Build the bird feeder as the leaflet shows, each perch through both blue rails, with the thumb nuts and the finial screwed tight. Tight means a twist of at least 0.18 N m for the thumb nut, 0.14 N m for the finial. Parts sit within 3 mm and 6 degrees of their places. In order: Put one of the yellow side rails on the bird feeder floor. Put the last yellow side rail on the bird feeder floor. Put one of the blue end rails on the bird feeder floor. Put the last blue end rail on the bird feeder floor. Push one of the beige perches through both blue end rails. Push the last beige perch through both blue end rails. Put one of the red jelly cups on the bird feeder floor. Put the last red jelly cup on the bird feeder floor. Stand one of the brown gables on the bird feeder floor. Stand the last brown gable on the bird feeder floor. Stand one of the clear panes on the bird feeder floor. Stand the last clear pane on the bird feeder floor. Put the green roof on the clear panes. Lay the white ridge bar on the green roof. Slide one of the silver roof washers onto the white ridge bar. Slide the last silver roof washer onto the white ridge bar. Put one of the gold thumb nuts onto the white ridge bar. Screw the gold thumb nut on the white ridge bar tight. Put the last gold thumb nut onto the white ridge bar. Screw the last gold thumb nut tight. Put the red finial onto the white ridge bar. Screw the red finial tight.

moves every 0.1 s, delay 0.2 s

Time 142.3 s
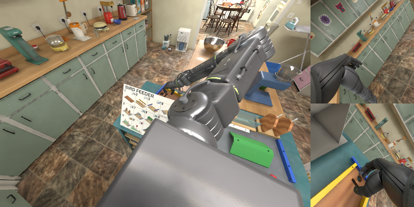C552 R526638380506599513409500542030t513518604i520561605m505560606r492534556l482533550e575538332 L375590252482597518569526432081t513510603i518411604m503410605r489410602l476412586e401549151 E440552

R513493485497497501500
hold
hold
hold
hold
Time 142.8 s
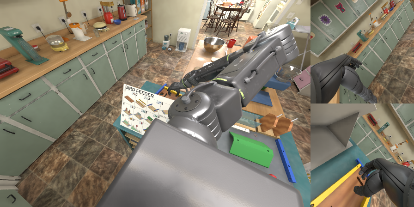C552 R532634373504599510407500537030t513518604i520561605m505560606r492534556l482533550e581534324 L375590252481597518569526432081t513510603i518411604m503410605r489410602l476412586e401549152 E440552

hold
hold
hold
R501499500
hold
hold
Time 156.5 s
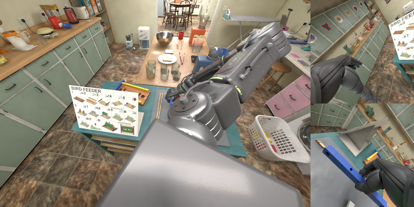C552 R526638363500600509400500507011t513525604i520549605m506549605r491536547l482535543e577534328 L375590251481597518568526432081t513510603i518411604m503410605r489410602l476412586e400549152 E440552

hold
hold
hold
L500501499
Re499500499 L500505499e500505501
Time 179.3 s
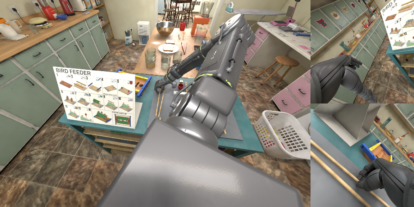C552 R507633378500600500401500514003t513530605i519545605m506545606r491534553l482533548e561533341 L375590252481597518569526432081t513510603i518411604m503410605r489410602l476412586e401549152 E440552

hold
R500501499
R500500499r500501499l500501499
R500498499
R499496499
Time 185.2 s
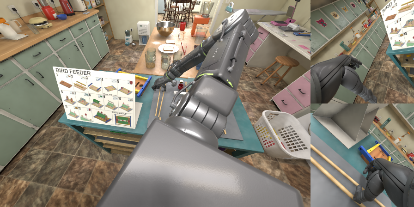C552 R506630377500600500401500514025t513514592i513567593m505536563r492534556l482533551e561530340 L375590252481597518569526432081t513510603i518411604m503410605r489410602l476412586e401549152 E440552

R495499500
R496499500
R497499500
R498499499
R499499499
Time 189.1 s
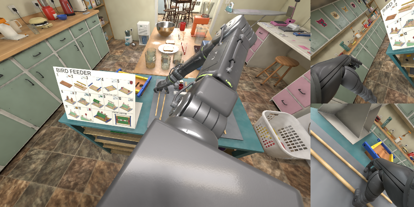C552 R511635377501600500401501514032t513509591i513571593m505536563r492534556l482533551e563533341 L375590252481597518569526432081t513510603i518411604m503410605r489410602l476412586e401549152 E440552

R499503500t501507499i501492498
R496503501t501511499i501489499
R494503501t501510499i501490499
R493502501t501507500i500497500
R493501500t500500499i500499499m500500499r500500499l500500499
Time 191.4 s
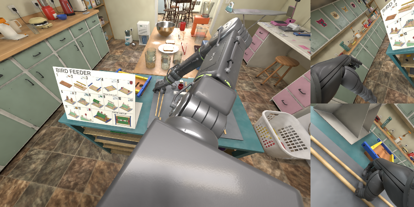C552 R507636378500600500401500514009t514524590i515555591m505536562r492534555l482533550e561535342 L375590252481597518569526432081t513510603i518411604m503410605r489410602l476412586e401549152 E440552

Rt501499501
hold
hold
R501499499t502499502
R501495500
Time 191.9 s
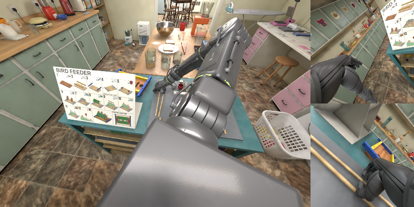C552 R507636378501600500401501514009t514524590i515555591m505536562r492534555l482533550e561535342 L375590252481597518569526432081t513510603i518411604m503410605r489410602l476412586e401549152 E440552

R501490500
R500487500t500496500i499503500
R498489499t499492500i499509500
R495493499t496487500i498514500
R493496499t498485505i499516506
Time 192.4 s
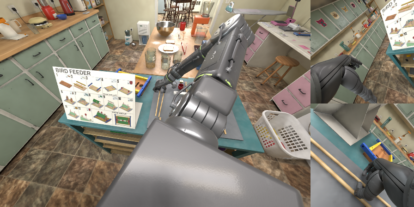C552 R507633377500600500401500514012t515522591i514556591m505536562r492534555l482533550e561533341 L375590252481597518569526432081t513510603i518411604m503410605r489410602l476412586e401549151 E440552

R492497500t499485509i499517512
R492496500t500484512i500517512
R493495500t500483507i500515506
R493495500t501488503
R493495499t500494500
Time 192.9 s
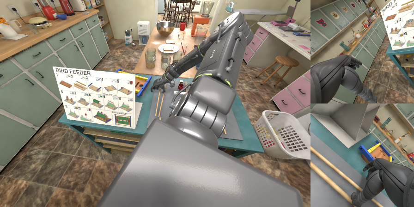C552 R504631378500600500401500514048t513499603i512584604m505536562r492534555l482533550e560532341 L375590252481597518569526432081t513510603i518411604m503410605r489410602l476412586e401549151 E440552

R493496499t500497500
R493496500
R494497500
R496498500
R498499499
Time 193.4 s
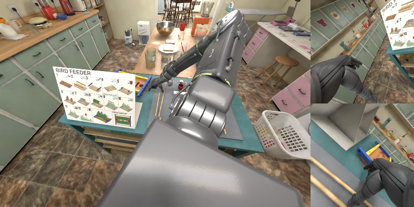C552 R500630378500600500401500514061t513490603i513589604m505536562r492534555l482533550e558531342 L375590252481597518569526432081t513510603i518411604m503410605r489410602l476412586e401549152 E440552

hold
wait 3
R499500500
R498501500
R497502500
R497503499
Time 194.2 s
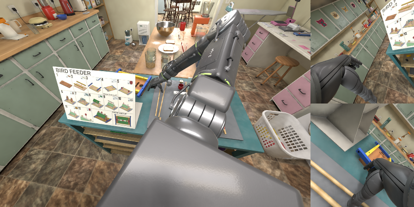C552 R499630378500600500401500514061t513489603i513589604m505536562r492534555l482533550e558531343 L375590252481597518569526432081t513510603i518411604m503410605r489410602l476412586e401549151 E440552

R498503499
R500503499
R501504499
R501504499
R502503498
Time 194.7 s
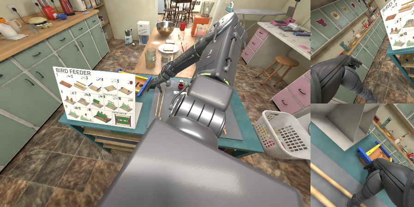C552 R498631379500600500401500514061t513489603i513589604m505536562r492534555l482533550e557532343 L375590252481597518569526432081t513510603i518411604m503410605r489410602l476412586e401549151 E440552

R504501498
R505499497
R505498498
R506499498
R506499498
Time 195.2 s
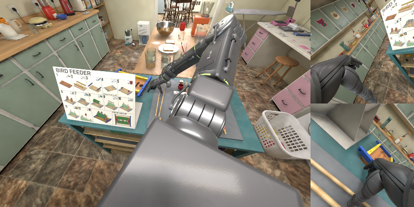C552 R499633378500600500401500514061t513489603i513589604m505536562r492534555l482533550e558533343 L375590252481597518569526432081t513510603i518411604m503410605r489410602l476412586e401549151 E440552

R506499498
R506499498
R506499498
R506499498
R506500498
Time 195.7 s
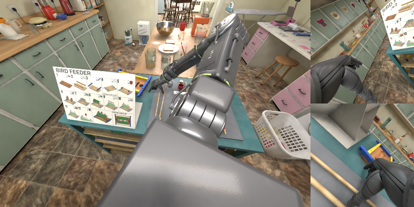C552 R501632378500600500401500514061t513489603i513589604m505536562r492534555l482533550e559533343 L375590252481597518569526432081t513510603i518411604m503410605r489410602l476412586e401549151 E440552

R506500499
R506501498
R505501498
R505501498t499502501
R506501498
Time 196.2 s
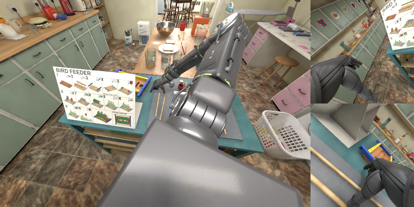C552 R504632378500600500401500514062t513488603i513589604m505536562r492534555l482533550e560532342 L375590252481597518569526432081t513510603i518411604m503410605r489410602l476412586e401549152 E440552

R506501499
R506501499
Rt500501500
Rt500505501i500497501
R502501499t500509501i500492501
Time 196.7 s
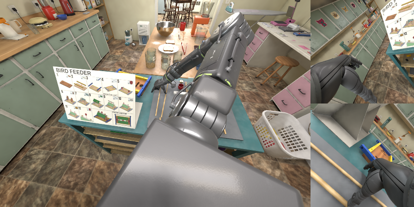C552 R506632377500600500401500514061t513489603i513589604m505536562r492534555l482533550e561532342 L375590252482597518569526432081t513510603i518411604m503410605r489410602l476412586e401549152 E440552

R503500500t500512497i500489497
Rt500512495i500488492
Ri500488487
Rt501501495i501490490
R500499498i501490494
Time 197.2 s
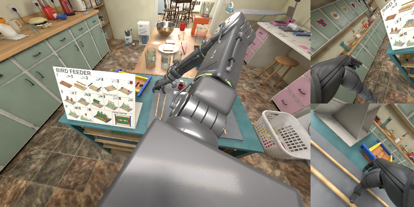C552 R507633377500600500401500514042t512502602i513576602m505536562r492534555l482533550e561532341 L375590252481597518569526432081t513510603i518411604m503410605r489410602l476412586e401549152 E440552

Rt499490497i501490498
Rt499486500i501489500
Rt499495504i500498500
Rt500509498i500499499m500500498r500500499l500500499
Rt500519493i500498498m500500497r500500497l500500498
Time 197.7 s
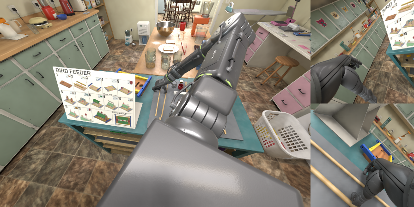C552 R507633377500600500401500514036t513499603i514560592m505536562r492534555l482533550e561532341 L375590252481597518569526432081t513510603i518411604m503410605r489410602l476412586e401549152 E440552

Rt500515492i501496498l501500498
Rt499496495i500496501m500500502r500500501l500500501
Rt500495493r500500503
Rt501502493
Rt501508494
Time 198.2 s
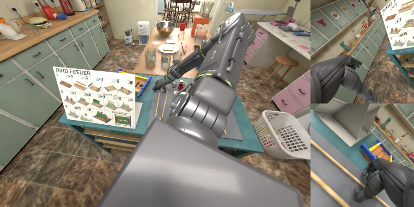C552 R507633377500600500401500514021t513512598i515556590m505536560r492534553l483533548e561532341 L375590252481597518569526432081t513510603i518411604m503410605r489410602l476412586e401549152 E440552

Rt501509497
Rt501510499
Rt500502499i501498499
Rt500502499i501495498m500500498r500500498l500500499
Rt500502500i500501500m500501500r499500500l501500500
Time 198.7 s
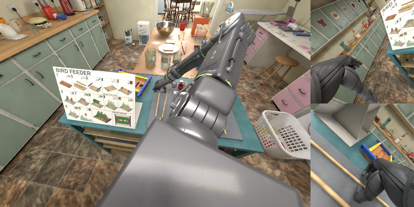C552 R507633377500600500401500514015t514518591i514555592m505536562r492534556l482533550e561532341 L375590252481597518569526432081t513510603i518411604m503410605r489410602l476412586e401549152 E440552

Ri499504500l501500500
Ri499505501m500500501r500500501l500500501
R501500499
R501501499
R501501499
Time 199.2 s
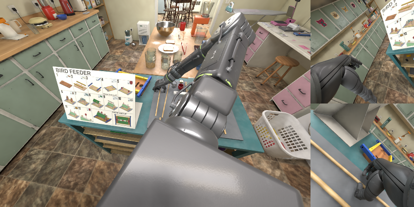C552 R507633377500600500401500514012t514522591i514556591m505537562r491534555l482533550e561532341 L375590252481597518569526432081t513510603i518411604m503410605r489410602l476412586e401549152 E440552

R501502499
hold
R501502499
hold
hold
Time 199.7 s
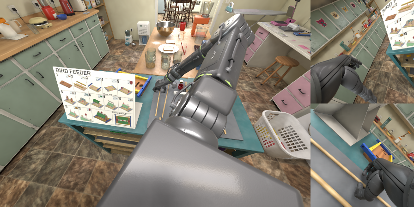C552 R507634377500600500401500514012t514522591i514557592m505537562r492534556l482533550e561533341 L375590252481597518569526432081t513510603i518411604m503410605r489410602l476412586e401549152 E440552

R500500499
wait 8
R501500499
R501501499
R501502499
R501502499
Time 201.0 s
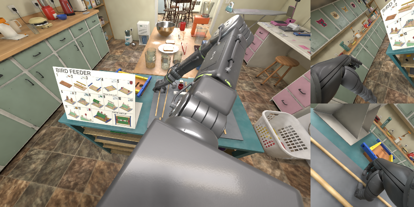C552 R507634377500600500401500514012t514522591i514557592m505536562r492534556l482533550e561533341 L375590252481597518569526432081t513510603i518411604m503410605r489410602l476412586e401549152 E440552

R501502498
R500503498
R500503498
R500503499
R501502499
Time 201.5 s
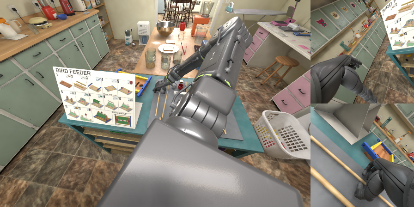C552 R507636377500600500401500514012t514522591i514557592m505536562r492534556l482533550e561534342 L375590252481597518569526432081t513510603i518411604m503410605r489410602l476412586e401549152 E440552

R501502499
hold
R501501499
hold
hold
Ri500499501
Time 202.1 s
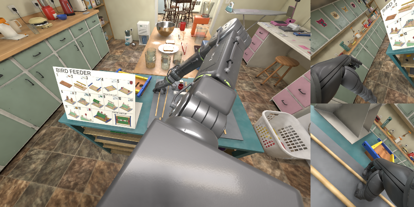C552 R507637377500600500401500514012t514522591i514557591m505536562r492534556l482533550e561535342 L375590252481597518569526432081t513510603i518411604m503410605r489410602l476412586e401549152 E440552

hold
hold
hold
Rt500505500i500495501
hold
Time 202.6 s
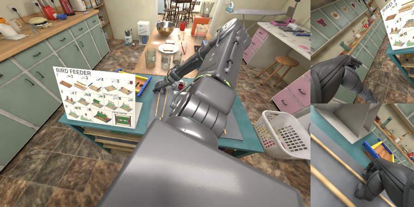C552 R507637377500600500401500514012t514522591i514557591m505536562r492534556l482533550e561535342 L375590252481597518569526432081t513510603i518411604m503410605r489410602l476412586e401549152 E440552

Ri501495500
R501501499i501495500
Ri500495500
Rt500501500
Rt500502500i500496501
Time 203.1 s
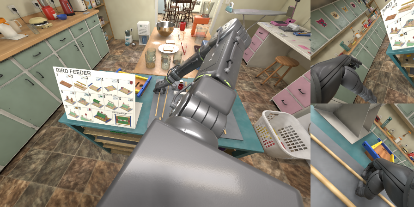C552 R507637377500600500401500514005t514527591i515551591m505536562r492534556l482533550e561535342 L375590252481597518569526432081t513510603i518411604m503410605r489410602l476412586e401549152 E440552

Rt500503500i500496501
Rt500504500i500496500
R501499499t501500500i500499500
R501497499t501502498i501498498m500500499r500500499l500500499
R501495499t501504498i501497498m500500497r500500497l501500498
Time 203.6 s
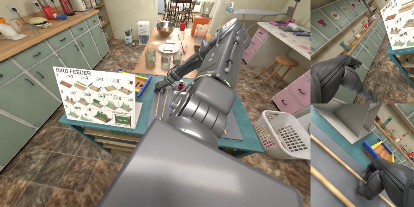C552 R507637378500600500401500514000t514529591i516546592m505536562r492534556l482533550e561535342 L375590252481597518569526432081t513510603i518411604m503410605r489410602l476412586e401549152 E440552

R501492499t500504498
R501491499t500504498i500496498m500500497l501500498
R500490499m500500497r500500498l500500498
R500491499r500500498l500500498
R500492498m500500497r500500498l500500498
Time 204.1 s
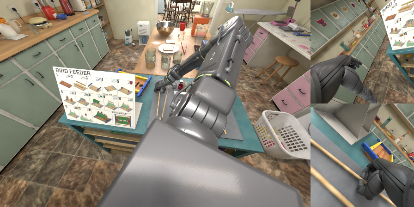C552 R507635377500600500401500514000t515530590i516546591m505536559r492534553l483533548e561533341 L375590252481597518569526432081t513510603i518411604m503410605r489410602l476412586e401549151 E440552

R501492499r500500498l500500498e503496498
R501492499
R501493499m500501498r500501498l500501499
hold
R500498499
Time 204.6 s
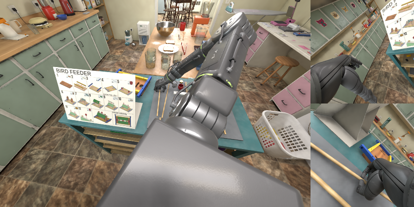C552 R507632377500600500401500514000t514530590i516545591m505536555r492533550l482533545e562532340 L375591252482597518569526432081t513510603i518411604m503410605r489410602l476412586e401549151 E440552

hold
R500499499r500501499l500501499
hold
hold
R501500498
R501501498
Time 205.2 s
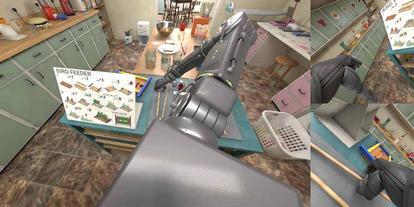C552 R507631377500600500401500514000t514530590i516545591m505537554r492535548l482535544e562531340 L375591252481597518569526432081t513510603i518411604m503410605r489410602l476412586e401550152 E440552

R500504498
R500506499
R500507499
R501508498
R501508498
R501508499
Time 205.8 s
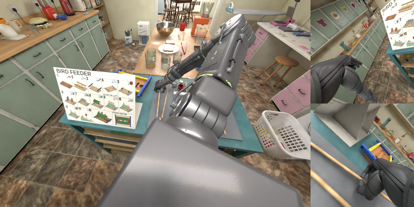C552 R507633377500600500401500514000t514530590i516545591m505537554r492535548l482535544e562533341 L375591252481597518569526432081t513510603i518411604m503410605r489410602l476412586e401550152 E440552

R501506500
R500504500
hold
Rt500502500
Rt500501500i500499500
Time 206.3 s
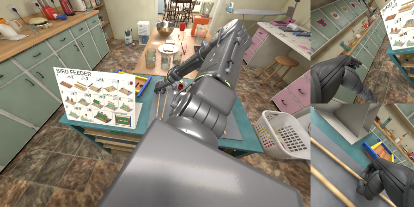C552 R507637377500600500401500514000t514530590i516545591m505537554r492535548l482535544e562536342 L375591252481597518569526432081t513510603i518411604m503410605r489410602l476412586e401550152 E440552

Rt500499500i500501500
Ri500502500
Rt500498499
Rt500497500i499503500
Rt500496500i499506500m500499504r500500502l500500501
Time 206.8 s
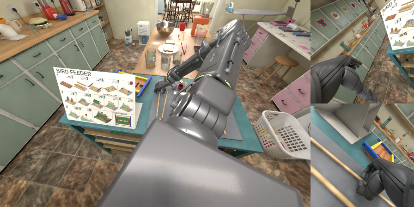C552 R507637377500600500401500514001t514529590i516546591m505537554r492535548l482535544e562536342 L375591252481597518569526432081t513510603i518411604m503410605r489410602l476412586e401550152 E440552

Ri499506500m500500505r500500503l501498503
Rm500500505r500499503
Rm500500505r500498503l500499502
Rt500500501r500498503l500500501
Rm500500502l500500501
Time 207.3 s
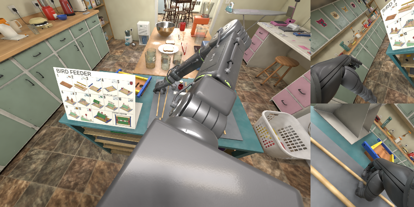C552 R507637377500600500401500514008t514525590i515553591m505537558r492535551l482533546e562536342 L375591252481597518569526432081t513510603i518411604m503410605r489410602l476412586e401550152 E440552

Rm500500501l500500501
Rr500500501l500500501
Rr500501502l500500503
Rl500500502
hold
hold
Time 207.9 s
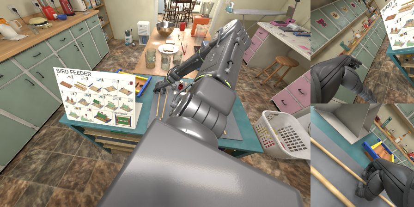C552 R507637377500600500401500514008t514525591i515554591m505537562r492533555l482533549e562536342 L375591252481597518569526432081t513510603i518411604m503410605r489410602l476412586e401550152 E440552

R500494499t500498500i500502500
R500489499
R500485499
R498484499t500497500i499503500
R487483496500502500500t500495500i499505500
R475483493500505500500
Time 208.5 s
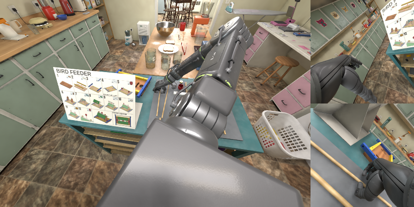C552 R507634377500600500401500514010t514523591i515556591m505537562r492534556l482533550e562534341 L375591252481597518569526432081t513510603i518411604m503410605r489410602l476412586e401550151 E440552

R466481492500507500500
R463481492500507500500
R464487492500507500500
R465495492500507501500
R466500493500506501500
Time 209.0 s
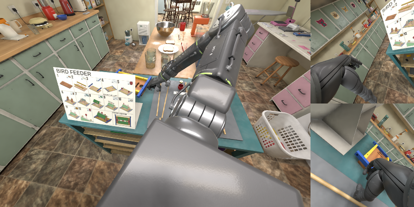C552 R496627375501600500402501521017t514519591i514560591m505537562r492534556l482533550e557527342 L375591252481597518569526432081t513510603i518411604m503410605r489410602l476412586e401550152 E440552

R466502494500506501500
R465502493500506500500
R466501492501506500500
R471500492501505501500
R479499494500504501500
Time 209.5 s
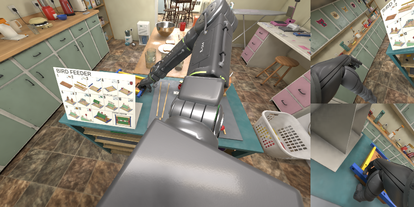C552 R481626373501600500405501530018t514518591i514561591m505537562r492534556l482533550e545525346 L375591252481597518569526432081t513510603i518411604m503410605r489410602l476412586e401549151 E440552

R489499496
hold
hold
hold
hold
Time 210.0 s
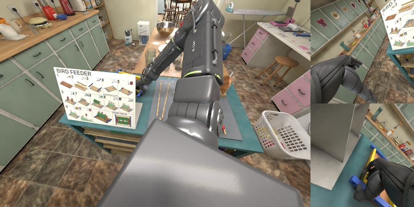C552 R472627371500600500407501536018t514518591i514561591m505537562r492534556l482533550e537524348 L375591251481597518569526432081t513510603i518411604m503410605r489410602l476412586e401549151 E440552

R500500499
R500502499
R500505499
R501508500
R501509500
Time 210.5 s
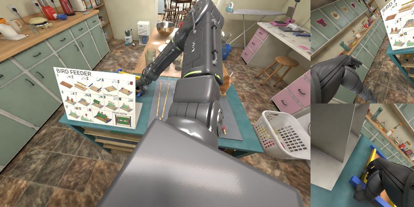C552 R472627371500600500407500535018t514518591i514561591m505537562r492534556l482533550e537525348 L375591252481597518569526432081t513510603i518411604m503410605r489410602l476412586e401550152 E440552

R500509499
R499509499
R499509499
R500507499
R500505499
